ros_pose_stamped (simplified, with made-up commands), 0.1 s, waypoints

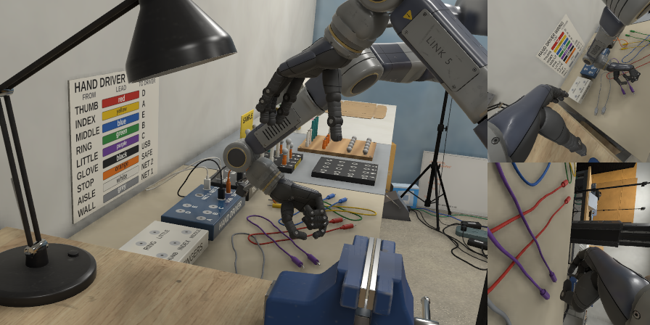R 380 -45 45, -19 69 -70, -96 -26 0, 5, tips 18 32 106, 18 62 108, 6 43 74, -10 40 66, -21 39 60. L 480 169 338, 5 1 -100, -59 81 -2, 96, tips 15 12 123, 21 -106 124, 4 -106 125, -13 -107 122, -28 -104 102. Base. Camera 695 927 500, -15 -95 -28, -99 14 6
right_pose: {position: {x: 0.3804, y: -0.0450, z: 0.0451}, orientation: {x: -0.732, y: 0.558, z: 0.310, w: 0.237}}
right_gripper: {position: 0.0054}
right_thumb: {thumb_x: 0.0176, thumb_y: 0.0322, thumb_z: 0.1062}
right_index: {index_x: 0.0183, index_y: 0.0620, index_z: 0.1082}
right_middle: {middle_x: 0.0061, middle_y: 0.0432, middle_z: 0.0744}
right_ring: {ring_x: -0.0100, ring_y: 0.0403, ring_z: 0.0662}
right_little: {little_x: -0.0213, little_y: 0.0391, little_z: 0.0597}
left_pose: {position: {x: 0.4803, y: 0.1688, z: 0.3381}, orientation: {x: -0.310, y: 0.950, z: -0.001, w: 0.027}}
left_gripper: {position: 0.0960}
left_thumb: {thumb_x: 0.0151, thumb_y: 0.0120, thumb_z: 0.1231}
left_index: {index_x: 0.0211, index_y: -0.1057, index_z: 0.1242}
left_middle: {middle_x: 0.0040, middle_y: -0.1062, middle_z: 0.1253}
left_ring: {ring_x: -0.0125, ring_y: -0.1069, ring_z: 0.1215}
left_little: {little_x: -0.0281, little_y: -0.1044, little_z: 0.1022}
base: {forward: 0.0000, left: 0.0000, turn_left: 0.000}

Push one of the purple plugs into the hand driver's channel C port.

right_pose: {position: {x: 0.3812, y: -0.0441, z: 0.0274}, orientation: {x: -0.683, y: 0.618, z: 0.289, w: 0.260}}
right_gripper: {position: 0.0049}
right_thumb: {thumb_x: 0.0177, thumb_y: 0.0322, thumb_z: 0.1067}
right_index: {index_x: 0.0183, index_y: 0.0620, index_z: 0.1083}
right_middle: {middle_x: 0.0061, middle_y: 0.0432, middle_z: 0.0745}
right_ring: {ring_x: -0.0102, ring_y: 0.0409, ring_z: 0.0650}
right_little: {little_x: -0.0214, little_y: 0.0393, little_z: 0.0593}
left_pose: {position: {x: 0.4806, y: 0.1687, z: 0.3379}, orientation: {x: -0.315, y: 0.949, z: 0.001, w: 0.026}}
base: {forward: 0.0001, left: -0.0001, turn_left: 0.000}
